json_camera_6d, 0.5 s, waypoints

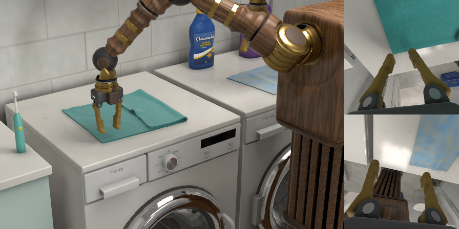R 295 -242 2023, 0 92 40, 80 -24 54, 100. L -190 34 1727, 1 92 40, 83 -23 51, 34. Camera 1628, 0 -92 -40
{"right": {"position": [0.295, -0.242, 2.023], "rotation": [-0.594, -0.320, 0.738, 0.805, -0.240, 0.543], "gripper": 0.100}, "left": {"position": [-0.190, 0.034, 1.727], "rotation": [-0.562, -0.327, 0.760, 0.827, -0.230, 0.512], "gripper": 0.034}}

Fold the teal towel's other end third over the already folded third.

{"right": {"position": [0.295, -0.242, 2.023], "rotation": [-0.594, -0.321, 0.738, 0.805, -0.240, 0.543], "gripper": 0.100}, "left": {"position": [-0.194, 0.044, 1.730], "rotation": [-0.542, -0.337, 0.770, 0.840, -0.217, 0.497], "gripper": 0.034}}
